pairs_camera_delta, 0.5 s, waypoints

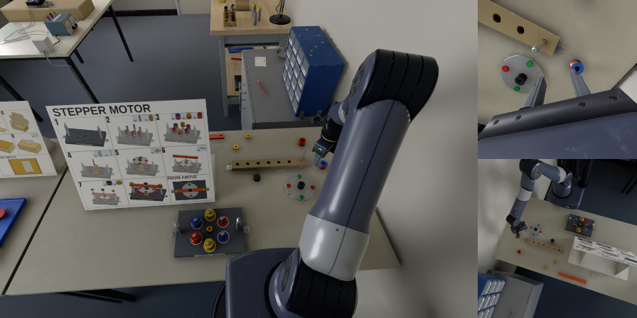R 313 -2 843, -1 61 79, 70 -56 44, 47. Base. Head -3 53. Camera 758, 0 -60 -80

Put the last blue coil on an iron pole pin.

position x=+36 y=-6 z=+31 rotation rx=+0.1 ry=-1.8 rz=-2.9 | base forward=+0 left=+0 turn_left=+0.0 | head pan=+0.1 tilt=+0.0
